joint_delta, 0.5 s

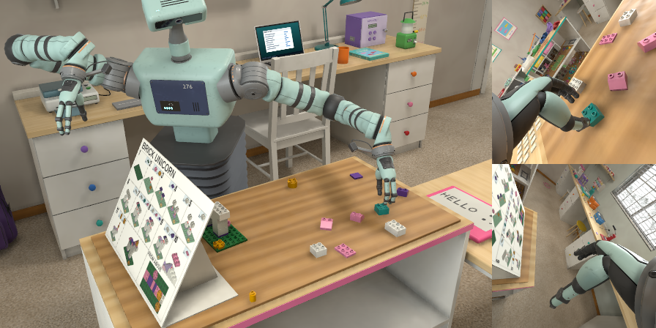R joints 120 73 -77 116 -127 97 -137, 515 -151 331, 3 0 -100, 100 0 3, 81, tips 13 -10 103, 18 89 104, 3 89 105. L joints -24 57 46 97 87 -71 19, 321 665 64, 3 1 -100, -92 -38 -3, 41, tips 13 -12 104, 20 -66 105, 6 -66 105. Torso joints 173. Base. Camera 1596 545 797, -87 -20 -45, -20 98 -4

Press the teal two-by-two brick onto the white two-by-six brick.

Rt500500500 L506485483498481514496501t500500500i500500500m500500500 B500500500
